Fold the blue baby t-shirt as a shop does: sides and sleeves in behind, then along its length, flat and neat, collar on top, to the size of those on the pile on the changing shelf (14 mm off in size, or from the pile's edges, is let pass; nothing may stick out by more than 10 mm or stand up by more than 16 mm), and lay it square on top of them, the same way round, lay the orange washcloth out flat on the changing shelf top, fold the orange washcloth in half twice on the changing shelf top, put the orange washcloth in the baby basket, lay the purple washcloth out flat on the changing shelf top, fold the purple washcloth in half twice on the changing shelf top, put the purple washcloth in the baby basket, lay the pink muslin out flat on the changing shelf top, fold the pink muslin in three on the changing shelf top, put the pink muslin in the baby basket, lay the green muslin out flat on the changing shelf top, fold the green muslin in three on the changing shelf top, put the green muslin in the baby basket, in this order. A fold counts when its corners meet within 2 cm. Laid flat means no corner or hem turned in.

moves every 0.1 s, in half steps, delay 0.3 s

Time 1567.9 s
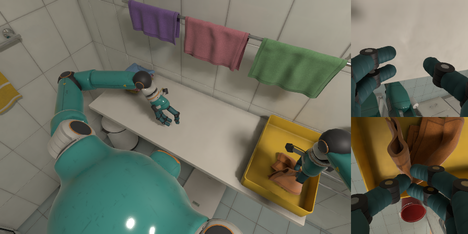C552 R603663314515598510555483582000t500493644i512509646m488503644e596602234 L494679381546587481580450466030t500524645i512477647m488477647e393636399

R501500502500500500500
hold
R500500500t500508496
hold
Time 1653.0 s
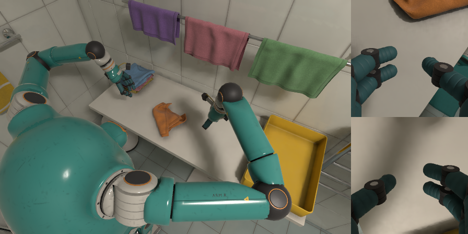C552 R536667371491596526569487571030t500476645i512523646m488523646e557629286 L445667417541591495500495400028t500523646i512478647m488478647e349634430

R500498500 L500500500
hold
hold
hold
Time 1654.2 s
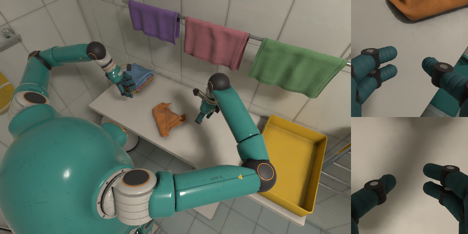C552 R527674383489599510564499577030t500476645i512523646m488523646e553634308 L446667416540591495499495400028t500523646i512478647m488478647e350634431

R454530567480492503500t500503499i500497499m500497499
R452530571478492505500t500500501i500500501m500500501
R456530566475492504500t500503500i500498500m500497499e429488600
R466530553478492505500t500507498i500495499m500494498e432484585
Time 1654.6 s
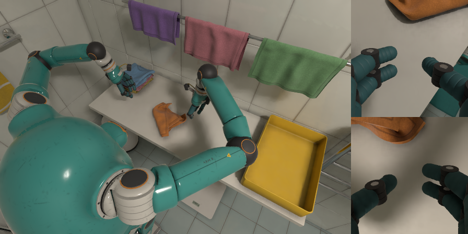C552 R518680396486599496559512580028t500477645i512522646m488522647e545636327 L446667416540591495499495400028t500523646i512478647m488478647e350634431

R481528531487496503500t500499500i500500501m500501500
R496532508t500497501i500502501
R502532499
R500532497i500501500
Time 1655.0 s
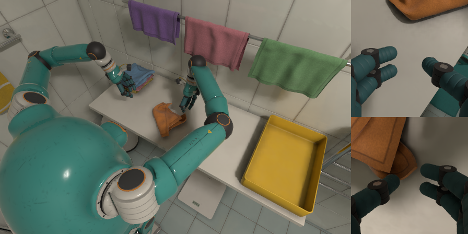C552 R511685406483597480554526580020t500482644i512519646m488518645e533634343 L445667416541591495499495400028t500523646i512478647m488478647e350634431

R499528498
R499524498
R498518497502500499500
R496514495506500498500
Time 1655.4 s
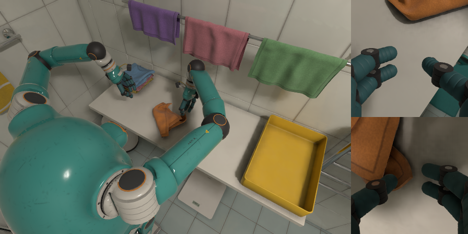C552 R511693406483597480554526580027t500478645i512521647m488522646e531638344 L446667416541591495499495400028t500523646i512478647m488478647e350634431

R495510494508500497500
R497508492505500496500
R498504494
R499502498
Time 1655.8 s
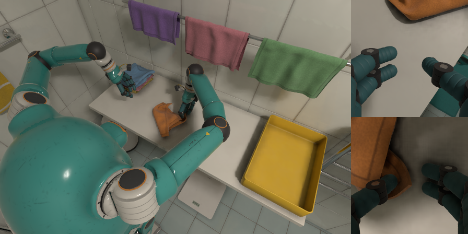C552 R510696405485597483555523581027t500478645i512521647m488522646e533640342 L446667416541591495499495400028t500523646i512478647m488478647e350634431

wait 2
R499500498t500502500i500498500m500498500
R498502497t500503499i500497499
R498502494t500508498i500493498m500494499
R498502494498500501500t500509497i500492498m500493498
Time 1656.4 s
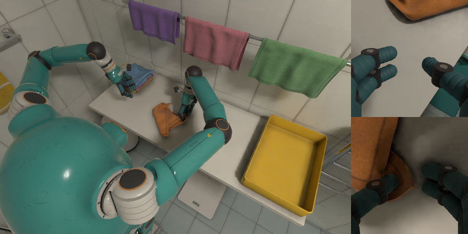C552 R510697405486598484555522581027t500478645i512521647m488522646e533640342 L445667416541591495499495400028t500523646i512478647m488478647e350634431

Rt500511496i500491497m500491497
R498500497498500501500i500493498m500493498
R498500497t500496503i500503502m500502502
R499500496498500501500t500497502i500501501m500501501
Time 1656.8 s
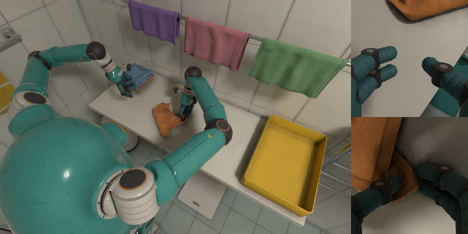C552 R509697404485598483555522581014t500485644i512515645m488517646e534640341 L446667416541591495499495400028t500523646i512478647m488478647e350634431

Rt500504499i500496499m500496499
R499502498t500511496i500491497m500491497
R499502498498500501500
Rt500507497i500494498m500494498
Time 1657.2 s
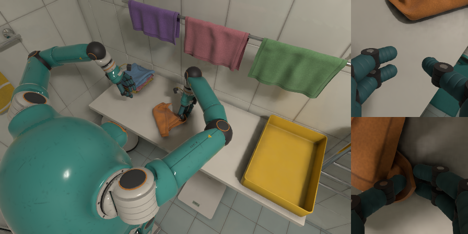C552 R509697403485597482554523581008t500487644i512512645m488513645e534641341 L446667416541591495499495400028t500523646i512478647m488478647e350634431

R499500498i500493498
hold
Rt500507497
hold
